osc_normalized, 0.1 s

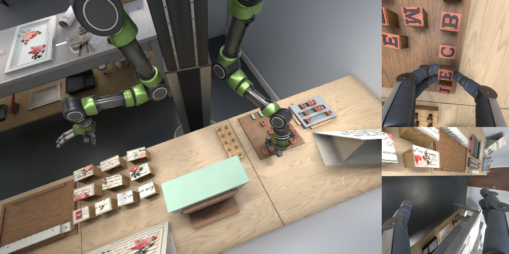R 218 -595 1082, 26 -72 -65, 22 -61 76, 126, tips 0 -75 146, 12 74 147, -12 74 147. L 355 371 891, -4 -1 -100, 98 17 -4, 24, tips 0 21 145, 12 -19 147, -12 -20 146. Base. Camera 611 -22 1799, -46 -2 -89, 15 98 -10

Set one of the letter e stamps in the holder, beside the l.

[0.000, 0.000, 0.000, 0.000, 0.000, 0.000, -1.00, 0.000, 0.000, 0.000, 0.000, 0.000, 0.000, 0.000, 0.000, 0.000, 0.004, -0.005, 0.056, 0.000, 0.000, 0.000, 0.86, 0.000, 0.000, 0.000, 0.000, 0.000, 0.000, 0.000, 0.000, 0.000, 0.000, 0.000, 0.000]
